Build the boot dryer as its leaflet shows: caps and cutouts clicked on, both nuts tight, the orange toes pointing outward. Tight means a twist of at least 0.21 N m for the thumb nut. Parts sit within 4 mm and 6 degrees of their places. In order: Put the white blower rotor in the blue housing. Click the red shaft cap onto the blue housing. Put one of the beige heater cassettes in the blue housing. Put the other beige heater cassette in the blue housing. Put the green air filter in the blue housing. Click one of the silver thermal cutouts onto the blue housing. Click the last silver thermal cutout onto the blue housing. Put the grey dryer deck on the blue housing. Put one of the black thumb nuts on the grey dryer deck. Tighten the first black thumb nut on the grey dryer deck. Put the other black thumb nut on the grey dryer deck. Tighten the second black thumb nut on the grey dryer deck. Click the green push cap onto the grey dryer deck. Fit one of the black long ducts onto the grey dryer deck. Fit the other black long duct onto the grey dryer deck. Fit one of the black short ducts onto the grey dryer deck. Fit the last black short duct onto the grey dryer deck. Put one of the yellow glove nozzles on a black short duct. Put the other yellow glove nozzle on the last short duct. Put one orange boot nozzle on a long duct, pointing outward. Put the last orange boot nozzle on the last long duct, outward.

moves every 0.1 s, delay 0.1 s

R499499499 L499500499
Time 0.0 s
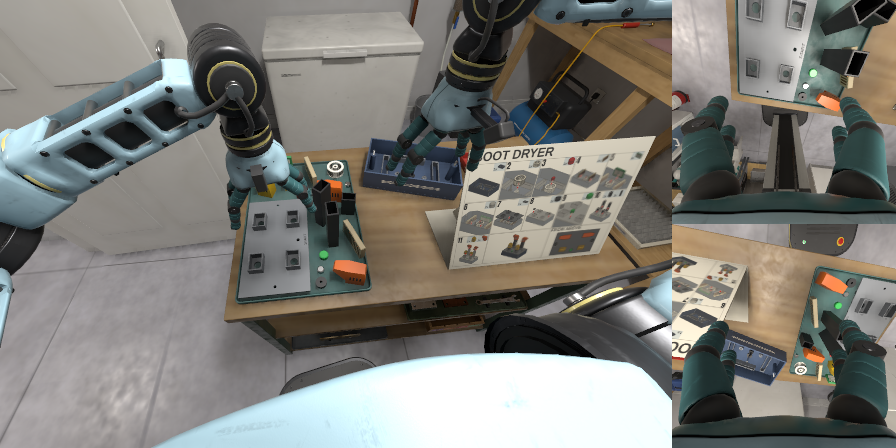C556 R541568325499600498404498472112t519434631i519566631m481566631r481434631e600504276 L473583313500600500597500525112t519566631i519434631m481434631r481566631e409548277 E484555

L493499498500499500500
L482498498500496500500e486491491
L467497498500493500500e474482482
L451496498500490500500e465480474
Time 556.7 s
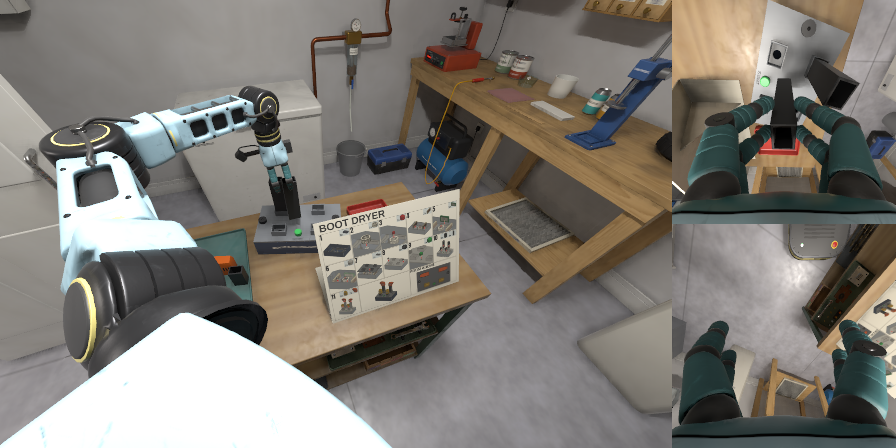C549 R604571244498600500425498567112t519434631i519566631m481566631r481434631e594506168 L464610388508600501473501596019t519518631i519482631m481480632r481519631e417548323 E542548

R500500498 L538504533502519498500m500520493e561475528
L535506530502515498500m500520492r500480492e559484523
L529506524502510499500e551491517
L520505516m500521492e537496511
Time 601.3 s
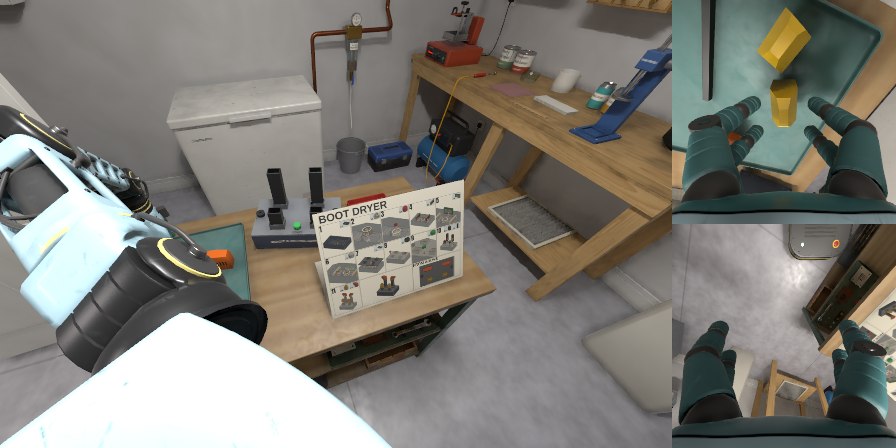C549 R604570244497600500425498567112t519434631i519566631m481566631r481434631e595506169 L374646359501600500441501581048t519532631i519468631m481468631r481532631e406542310 E542548

L500522498
L500514499
hold
hold
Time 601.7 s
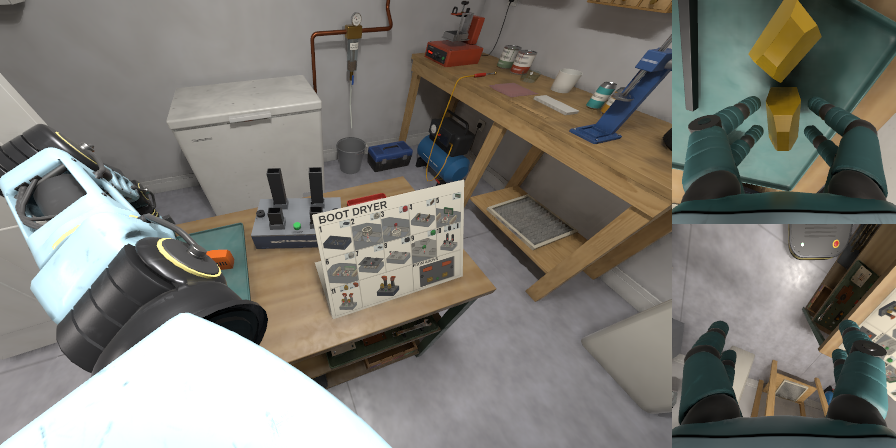C549 R604570244497600500425498567112t519434631i519566631m481566631r481434631e595506169 L374654359500600500440500580048t519532631i519468631m481468631r481532631e407548313 E542548

L500500498
hold
hold
hold
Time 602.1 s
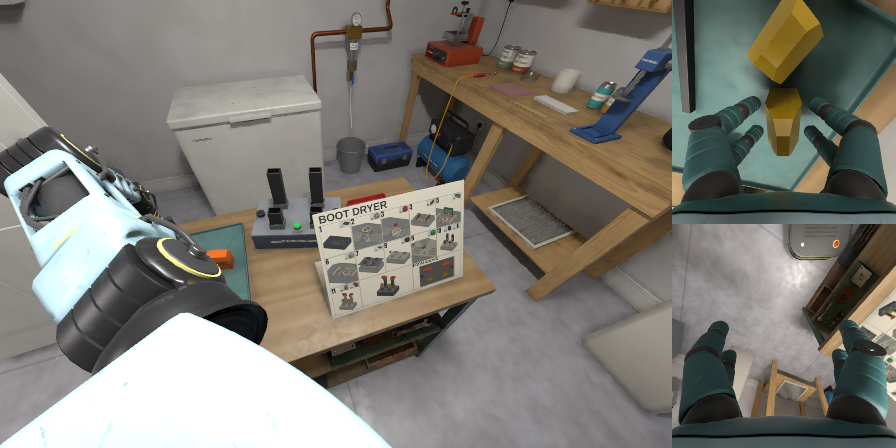C549 R604570244497600500425498567112t519434631i519566631m481566631r481434631e595506169 L374655359500600500440500580048t519532631i519468631m481468631r481532631e407549313 E542548

Lt500495500i500504500m500505500r500495500
Lt500497499i500505499m500505499r500494499
Lt500496500i500504500m500504500r500496500
Lt500497500i500506499m500506499r500494499
Lt500501500i500500501m500500501r500500501
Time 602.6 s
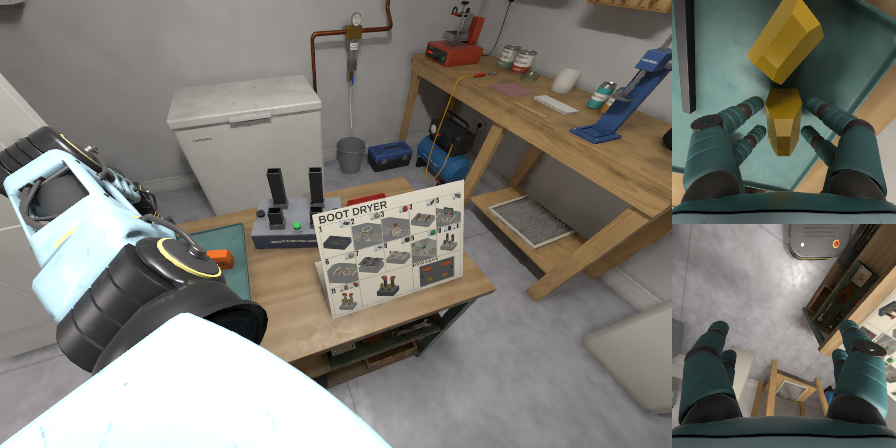C549 R604570244497600500425498567112t519434631i519566631m481566631r481434631e595506169 L374655359500600500440500580041t519529630i519472630m481472631r481528631e407549313 E542548

Lt500496500i500506499m500507499r500493499
Li500504501m500504501r500496501
Lr500496500
Lt500496500i500499500m500499500r500501500
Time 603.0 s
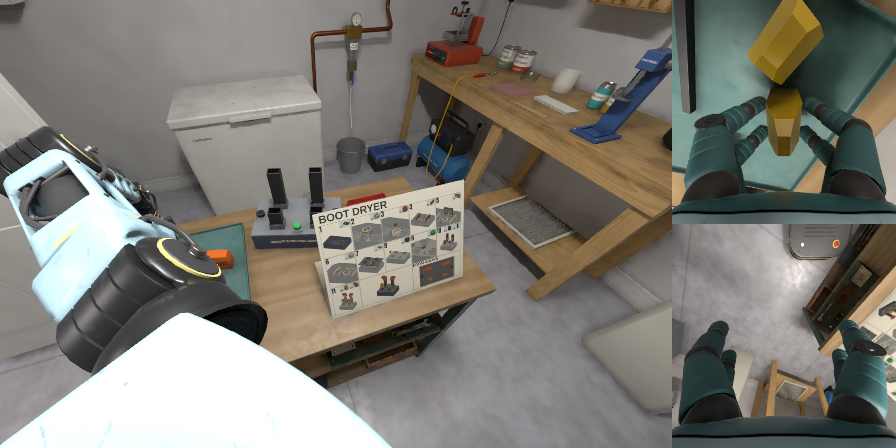C549 R604570244497600500425498567112t519434631i519566631m481566631r481434631e595506169 L374655359500600500440500580034t519526631i519476630m481476631r481524631e407549313 E542548

Lt500498499i500505498m500506498r500494498
Lt500494498i500512496m500513496r500487496
Lt500491497i500518494m500518494r500482494
hold
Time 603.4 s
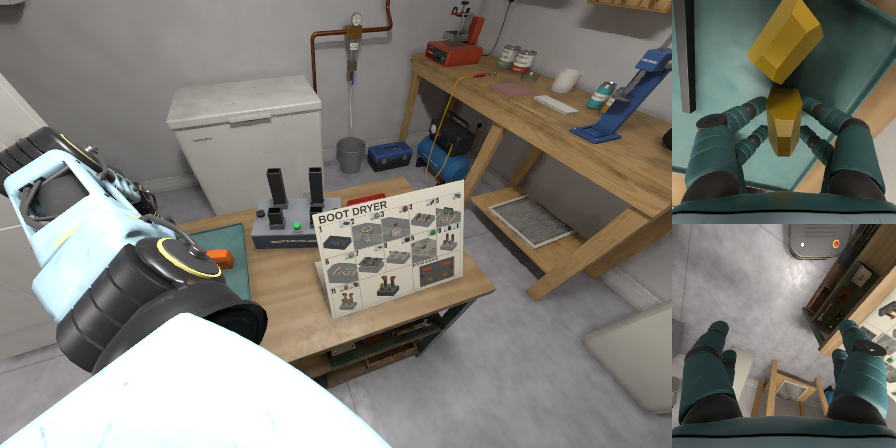C549 R604570244498600500425498567112t519434631i519566631m481566631r481434631e595506169 L374655359500600500440500580030t519524630i519477630m481477631r481523631e407549313 E542548

Li500515496m500516495
hold
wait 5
L500497499
L500493498
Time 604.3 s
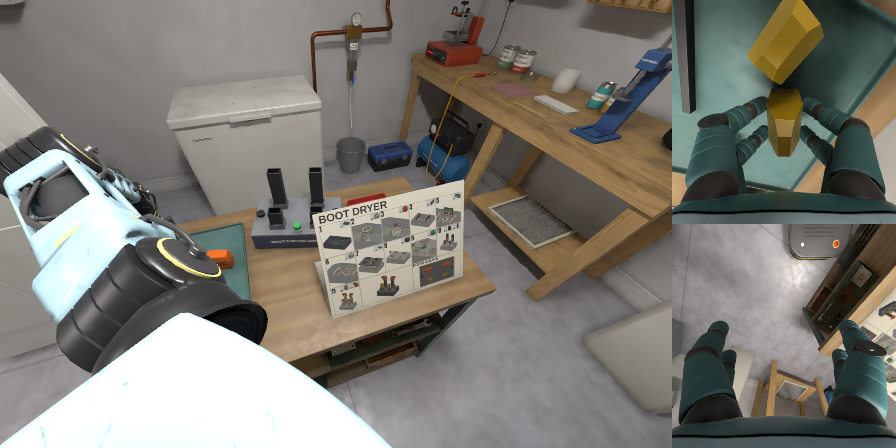C549 R604570244497600500425498567112t519434631i519566631m481566631r481434631e595506169 L374655359500600500440500580030t519524630i519478630m481477631r481523631e407549313 E542548

L500486498
L500477498
L500463498
L503452499
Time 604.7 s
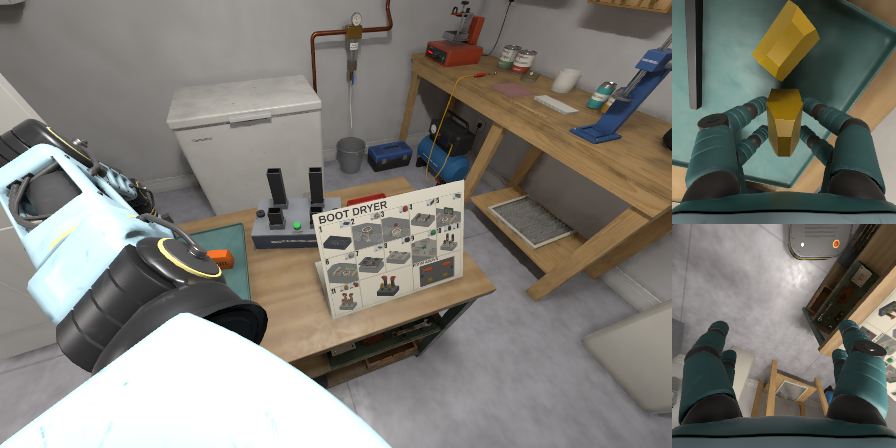C549 R604570244498600500425498567112t519434631i519566631m481566631r481434631e595506169 L374651359500600500440500580030t519524630i519478630m481477631r481523631e407546312 E542548

L513450501500502499500
L526455504500504499500
L539462506500506499500
L548468507500508499500
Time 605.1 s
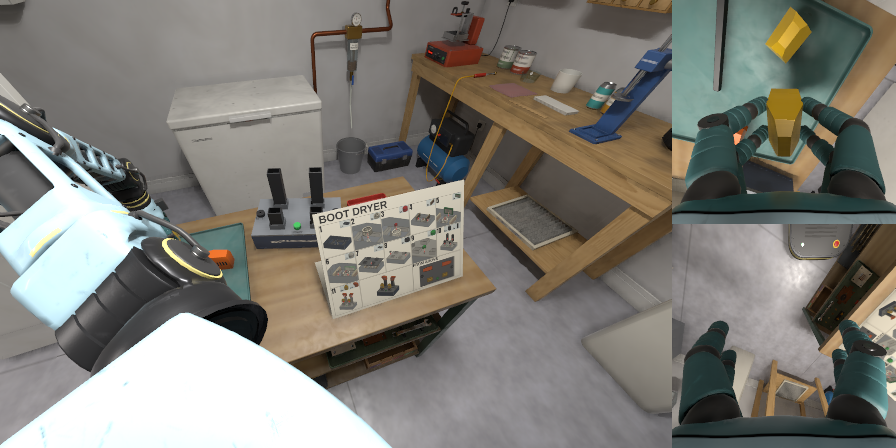C549 R604570244498600500425498567112t519434631i519566631m481566631r481434631e595506169 L378637359500600500442499582030t519524630i519478631m481477631r481523631e406534308 E542548

L554472507500509499500e508471492
L556474507500509499500e508474494
L557474506500509499500e509477495
L557475506500509499500
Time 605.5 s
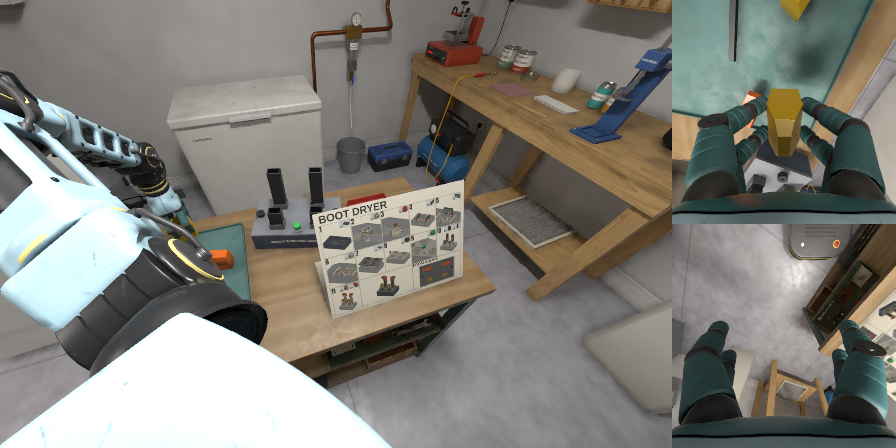C549 R604571244498600500425498567112t519434631i519566631m481566631r481434631e594506169 L394628362500600501450499586030t519524630i519478631m481477631r481523631e408524305 E542548

L557475507500509499500
L558476507500509499500
L560479509500510499500
L561483511500511499500
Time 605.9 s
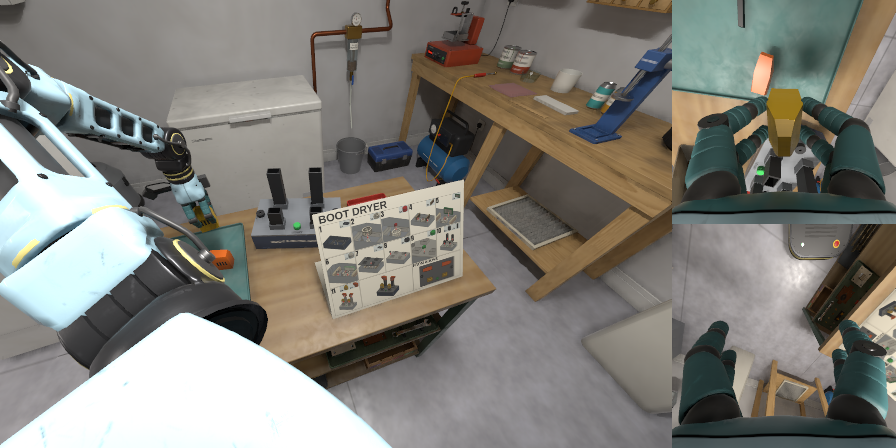C549 R604571244498600500425498567112t519434631i519566631m481566631r481434631e594506169 L412620364500600501458499591030t519524630i519478631m481477631r481523631e412518305 E542548

L561487512500513499500
L560490513500513499500
L560492514500514499500
L560493515500513499500
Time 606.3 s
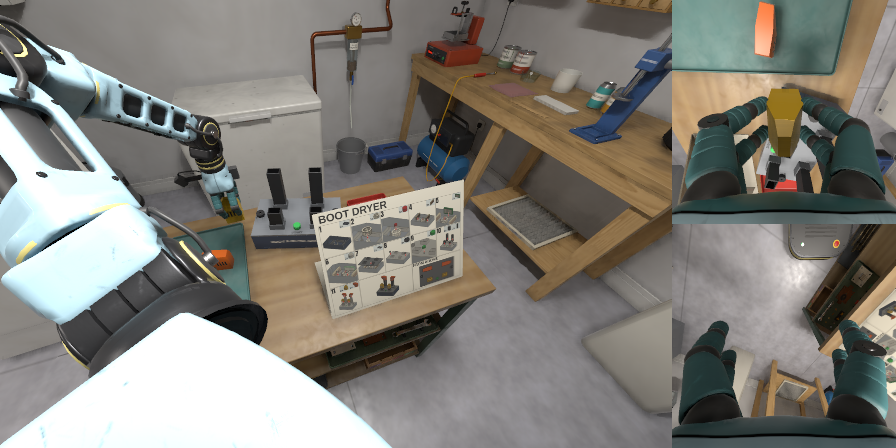C549 R604571244498600500425498567112t519434631i519566631m481566631r481434631e594506169 L431616369500600500471500596030t519524630i519478631m481477631r481523631e416516308 E542548

L561494514500513499500
L560494512500513499500
L560496510500512499500
L560497509500510499500
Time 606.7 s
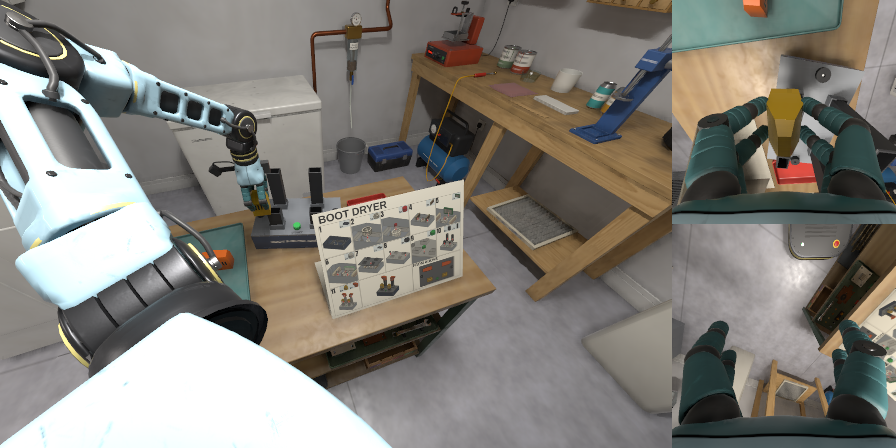C549 R604570244498600500425498567112t519434631i519566631m481566631r481434631e594506169 L450615373500600500485500599030t519524630i519478631m481477631r481523631e420518314 E542548

L561499509500508499500
L561500509501507499500
L560503509501506499500
L559506509501505499500
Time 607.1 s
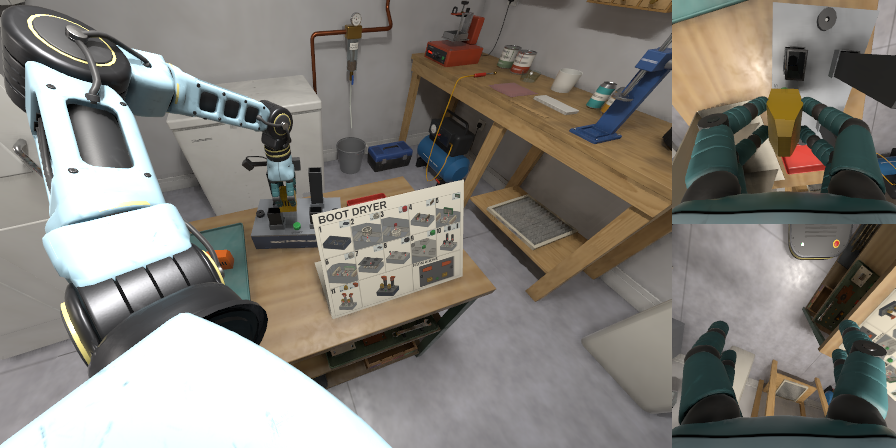C549 R604570244498600500425498567112t519434631i519566631m481566631r481434631e594506168 L469615376500600500494500600030t519524630i519478631m481477631r481523631e427522322 E542548

L550509507500503499500
L538509505
L523506502
hold
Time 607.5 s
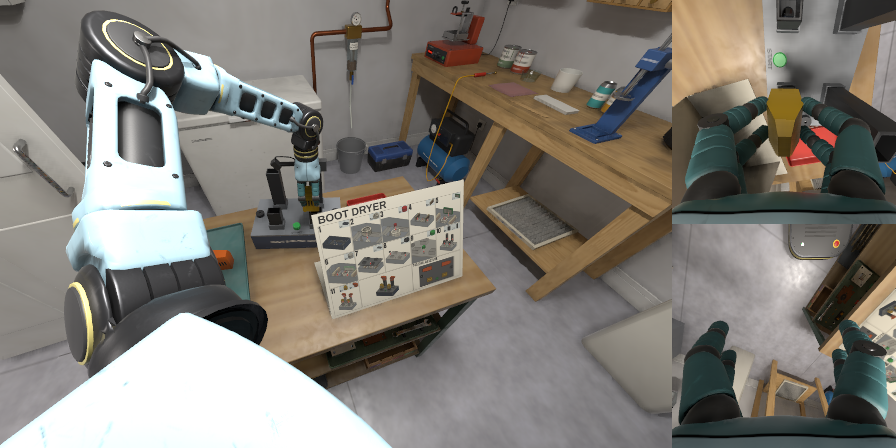C549 R604571244498600500425498567112t519434631i519566631m481566631r481434631e594506168 L484617379499600499498501600030t519524630i519478630m481477631r481523631e438524329 E542548

hold
hold
hold
hold
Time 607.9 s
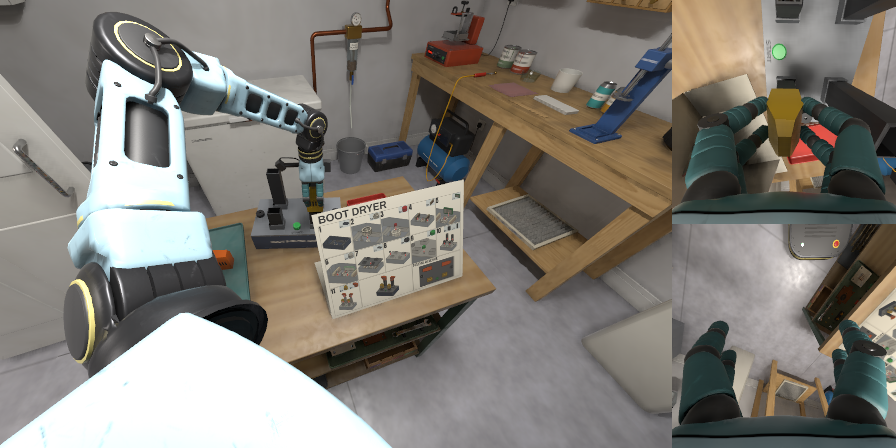C549 R604570244498600500425498567112t519434631i519566631m481566631r481434631e594506168 L486618379500600500498500600030t519524630i519478631m481477631r481523631e441525330 E542548

L500501500
L500502501
L499503500
L499503500
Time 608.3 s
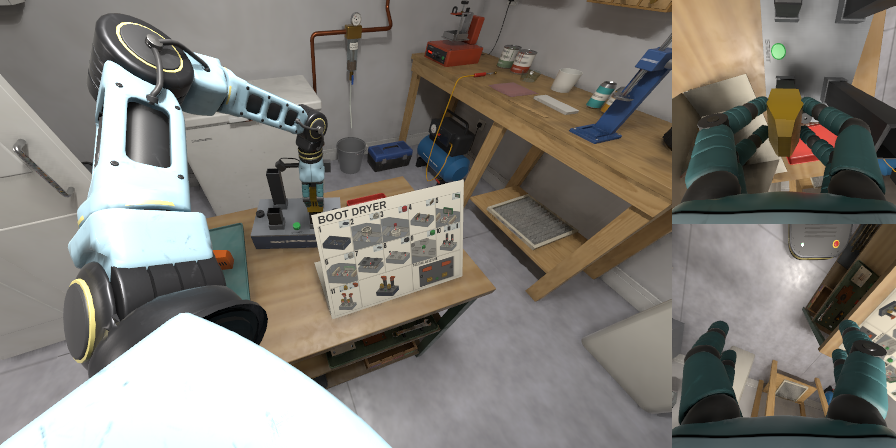C549 R604571244497600500425498567112t519434631i519566631m481566631r481434631e594506168 L486618379500600500498500600030t519524630i519478630m481477631r481523631e441525330 E542548

L499504499
L499504499
L500504498
L500504498
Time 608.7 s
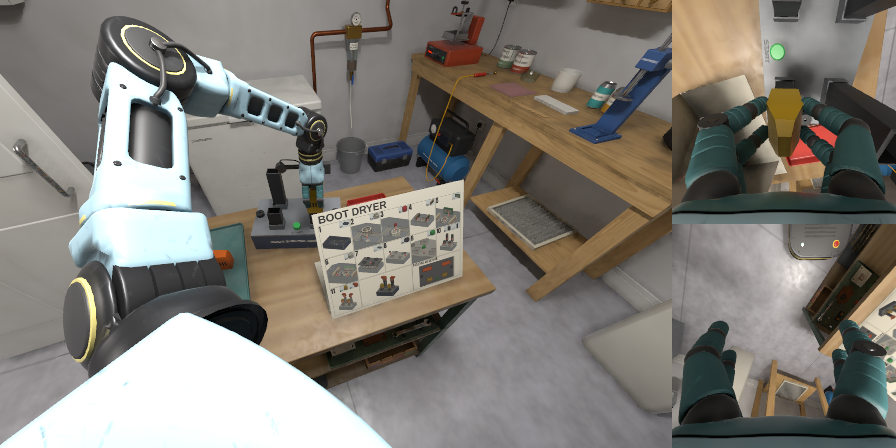C549 R604570244497600500425498567112t519434631i519566631m481566631r481434631e594506168 L486620379500600500498500600030t519524630i519478631m481477631r481523631e441526330 E542548

L500504498
L500504499
L499505499
L499506499
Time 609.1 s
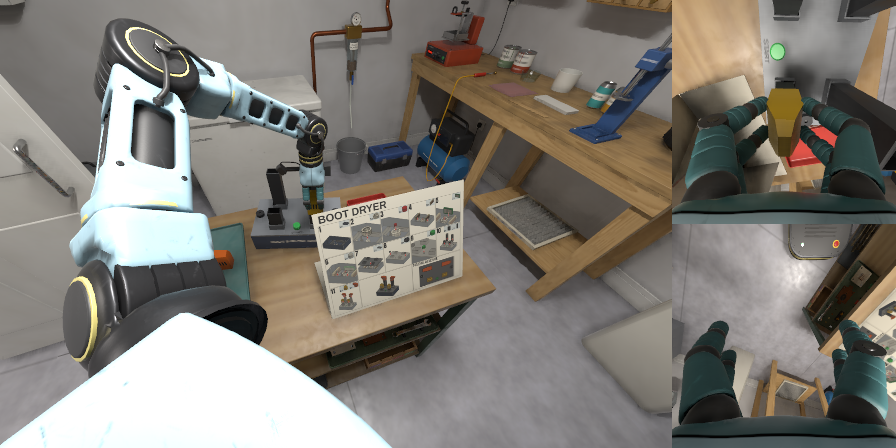C549 R604571244497600500425498567112t519434631i519566631m481566631r481434631e594506168 L486621379500600500498500600030t519524630i519478630m481477631r481523631e442526330 E542548

L499507498
L499507499
L499507499
L499506499
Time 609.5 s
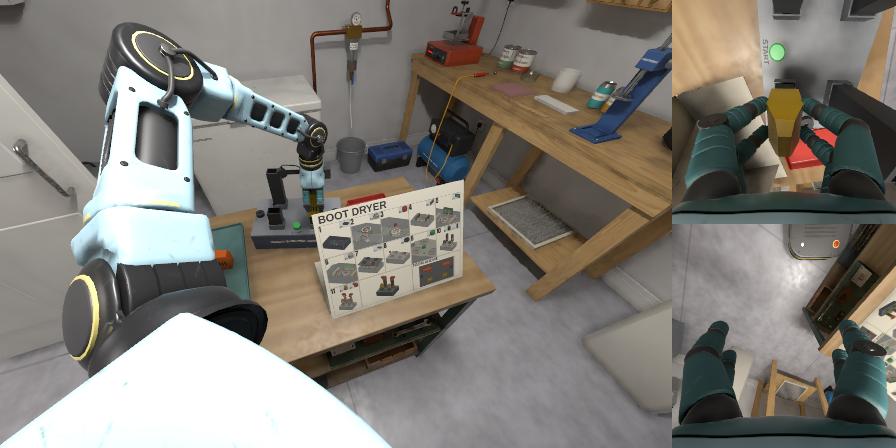C549 R604571244497600500425498567112t519434631i519566631m481566631r481434631e594506168 L485624379501600500498500600030t519524630i519478631m481477631r481523631e442527331 E542548

hold
hold
Lt500492499i500515495r500484495
hold
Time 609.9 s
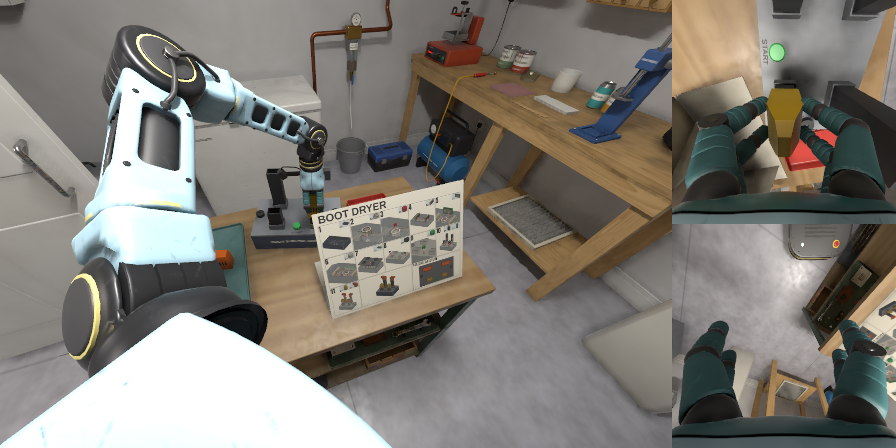C549 R604571244497600500425498567112t519434631i519566631m481566631r481434631e594506169 L485625380500600500498500600030t519524630i519478630m481477631r481523631e443528332 E542548

hold
L499503499
L499504499
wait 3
L499502499
L499501499
L499501499500500500500
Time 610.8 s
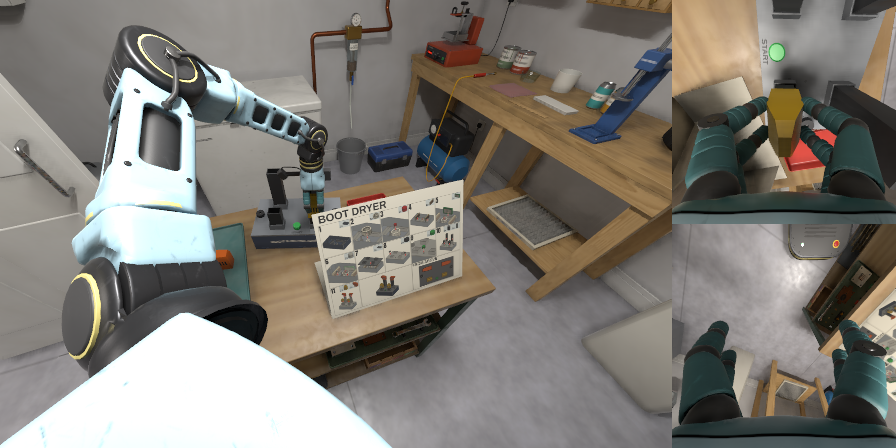C549 R604571244497600500425498567112t519434631i519566631m481566631r481434631e594506169 L486625380500600500498500600029t519524631i519478630m481477631r481523631e443528332 E542548

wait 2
Lt500494499i500511497m500512497r500488497
Lt500498499i500504499m500504499r500496499
Lt500501500i500499500m500499500r500501500
Lt500503500i500497500m500497500r500503500
Lt500505500i500495500m500495500r500505500
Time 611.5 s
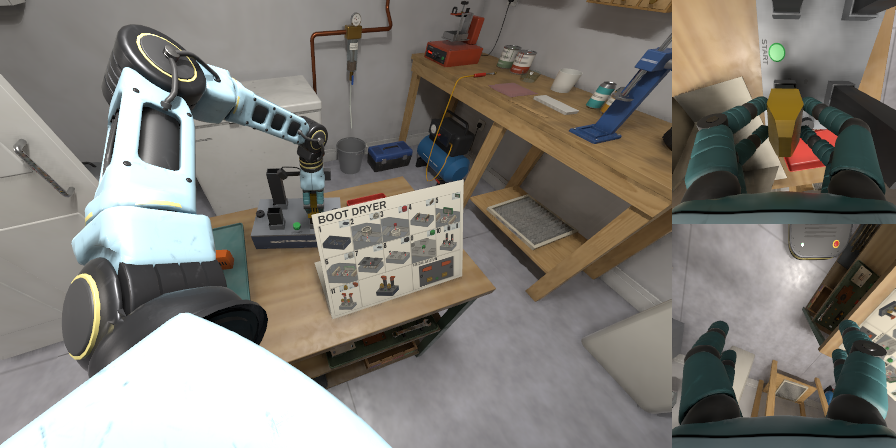C549 R604571244497600500425498567112t519434631i519566631m481566631r481434631e594506169 L485625380500600500498500600032t519525631i519477630m481476631r481525631e443528332 E542548

Lt500510500i500489500m500489500r500510500
L499499499t500508500i500491500m500491500r500508500
Lt500505500
hold
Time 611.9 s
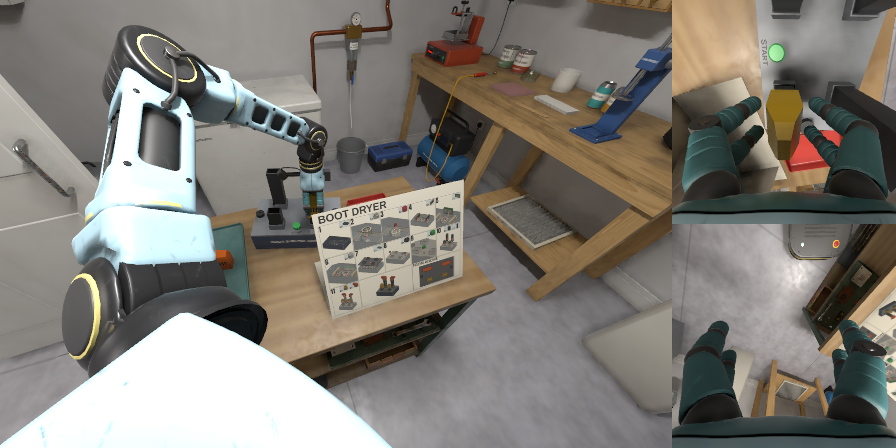C549 R604570244497600500425498567112t519434631i519566631m481566631r481434631e594506168 L485625379500600500498500600050t519534631i519468631m481467631r481533631e443528331 E542548

hold
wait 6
L500494499
L499489499
L497481499
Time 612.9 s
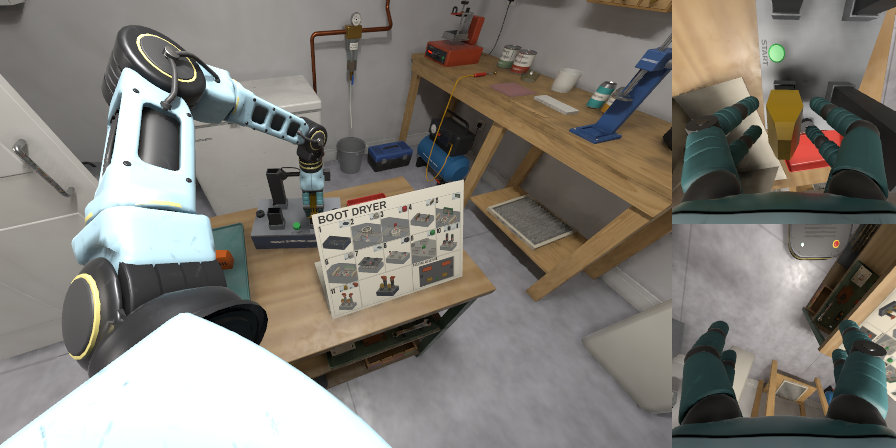C549 R604570244497600500425498567112t519434631i519566631m481566631r481434631e594506168 L485625379500600500498500600052t519534631i519466630m481466631r481534631e443528331 E542548

L491476499
L475474499
L457475498
L443480497
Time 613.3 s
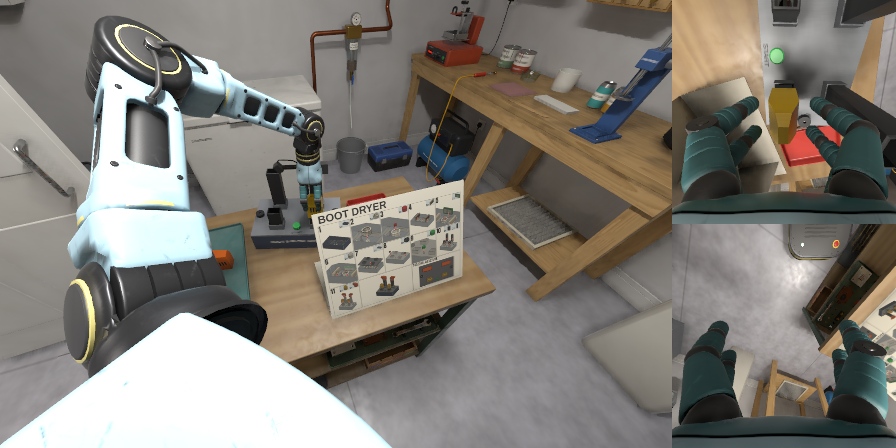C549 R604571244497600500425498567112t519434631i519566631m481566631r481434631e594506168 L483618380501600500498500600052t519534631i519466630m481466631r481534631e439525329 E542548

L435485495500501501500
L433492494
L432498494500502501500e469497477
L432501495
